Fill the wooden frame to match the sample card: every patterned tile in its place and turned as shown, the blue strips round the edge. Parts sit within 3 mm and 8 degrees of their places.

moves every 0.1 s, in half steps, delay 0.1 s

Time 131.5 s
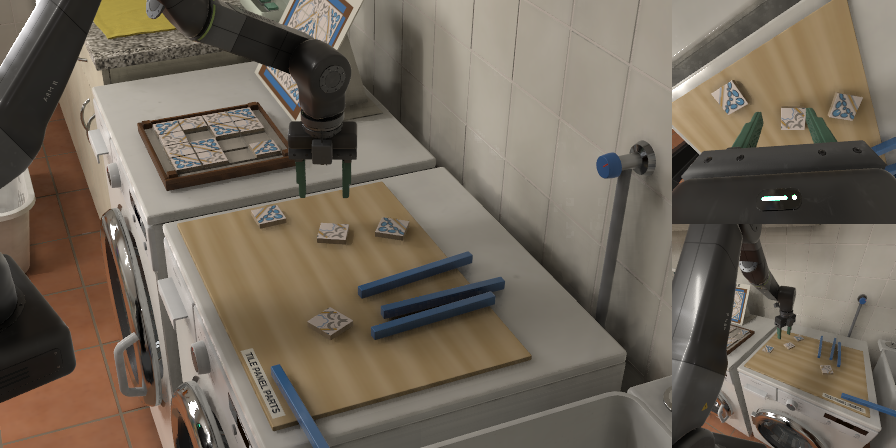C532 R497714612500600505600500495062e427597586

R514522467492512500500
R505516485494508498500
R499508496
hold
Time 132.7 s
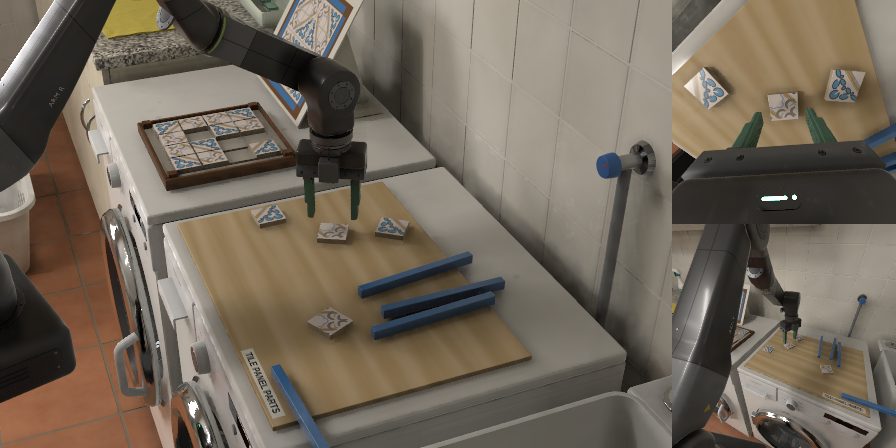C532 R500719606500600500599500487062e432600585

hold
R498510499
R498520499
R498528499
R498530499
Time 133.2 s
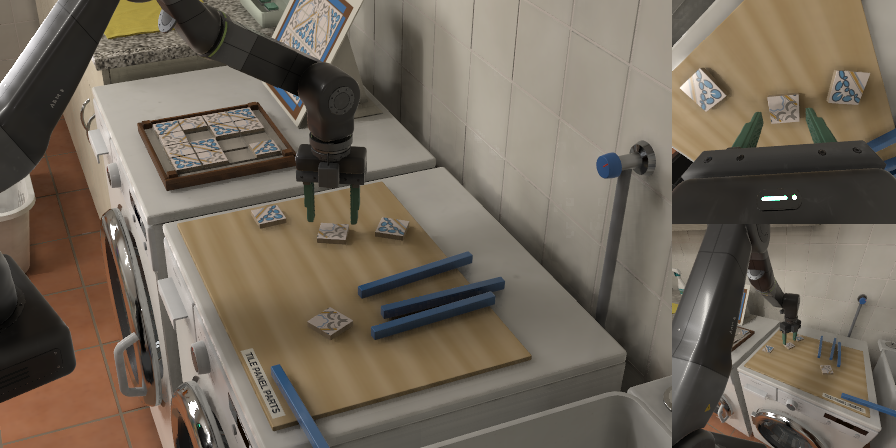C532 R500722606500600500599500487062e432602586

R498524499
R498516499500500500478
R498510499
hold
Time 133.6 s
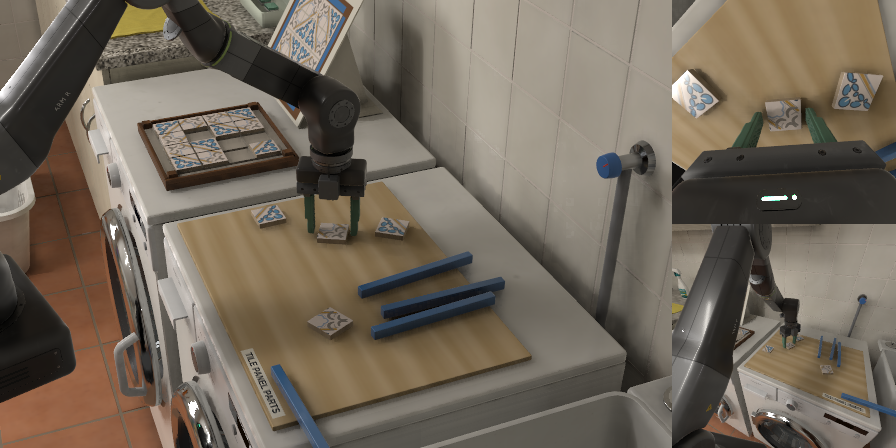C532 R500727606500600500599500487062e435604587

hold
hold
hold
hold
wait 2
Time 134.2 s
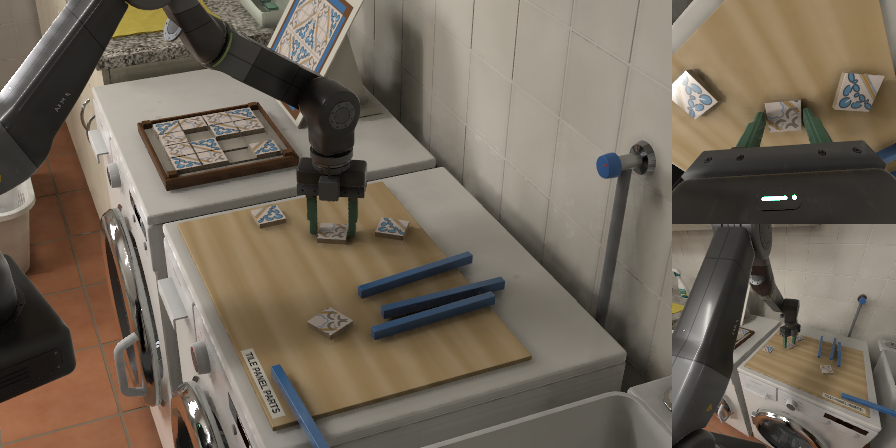C532 R500727606500600500599500487048e435605587

hold
R498486499500500500490
R495468503
R487450517500506500500
R475440534500514500500
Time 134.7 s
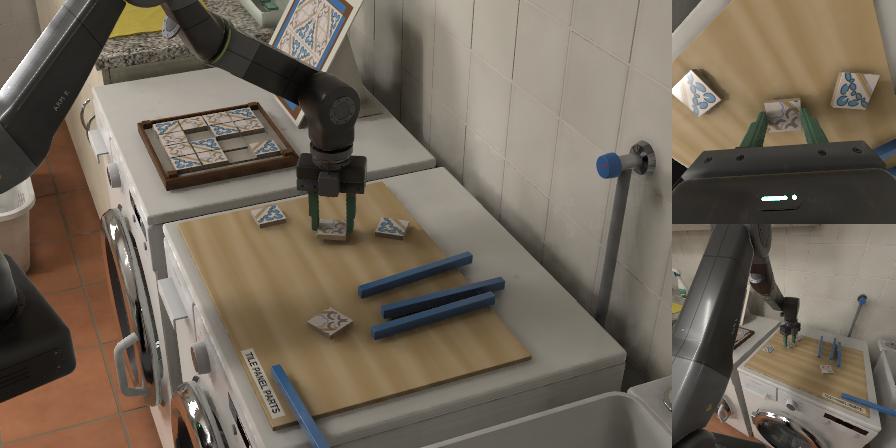C532 R500724607500600500599500487048e433603587

R460446557500524500500
R448462574500532500500
R444476583500534500500
R441484585502534501500
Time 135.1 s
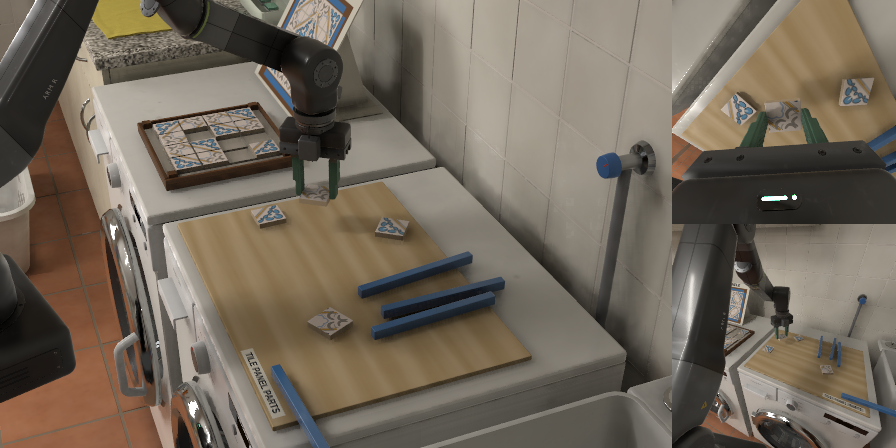C532 R492713618500600500595500470048e424597590

R441490585502536501500
R441494585500536500500
R441498587500536500500
R441500587502536501500
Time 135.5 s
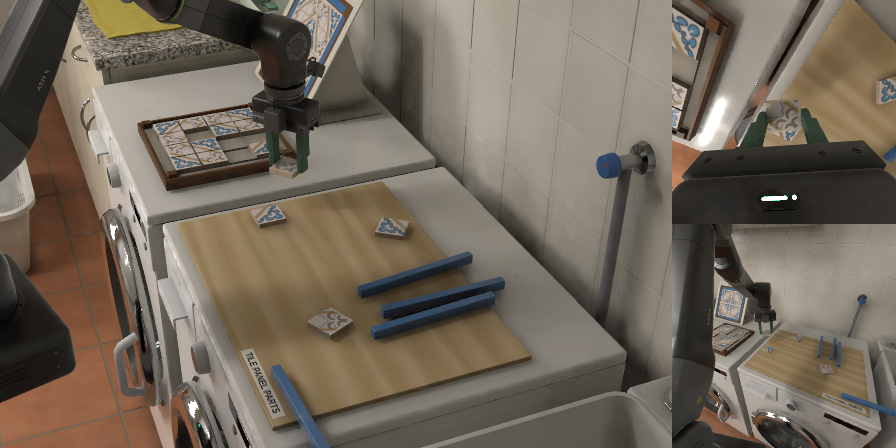C532 R479711638500600500584499445048e416596598

R441502585502536501500
R443502585502536501500
R444506583502536501500
R445512580500536500500
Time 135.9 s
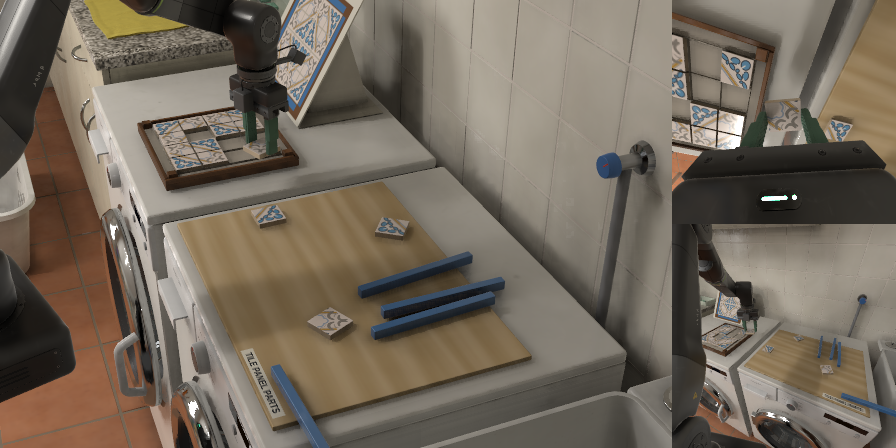C532 R466712657500600500565500424048e409599607

R453518565500534500500
R464522550502532501500
R479520529502524501500
R491516510502516501500
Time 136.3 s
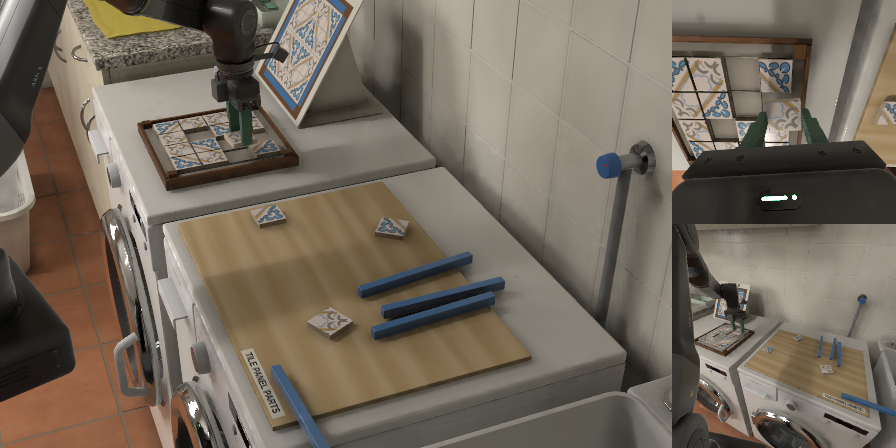C532 R456716672500600500543499410048e404604616

R498508501502508501500
hold
hold
R501498498500500500500
hold
